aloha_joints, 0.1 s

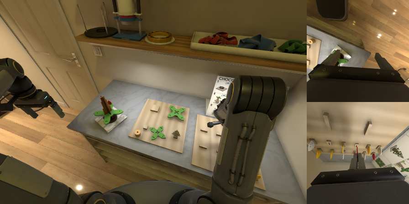R joints -18 36 -50 110 -48 34 112, 395 -474 965, -5 -57 -82, 100 -8 0, 2. L joints 4 11 -25 78 -13 82 -27, 400 462 1164, 0 0 -100, 0 100 0, 110. Torso joints 569. Base. Camera 54 -2 1585, 70 -2 -71, -3 -100 0
[0.069, 0.190, -0.435, 1.369, -0.231, 1.436, -0.478, 1.00, -0.307, 0.631, -0.871, 1.917, -0.839, 0.593, 1.961, 0.02, 0.569, 0.000, 0.000, 0.000]

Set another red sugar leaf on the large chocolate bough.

[0.069, 0.190, -0.435, 1.368, -0.230, 1.436, -0.479, 1.00, -0.433, 0.563, -0.896, 1.993, -0.920, 0.587, 1.942, 0.03, 0.569, 0.000, 0.000, 0.000]
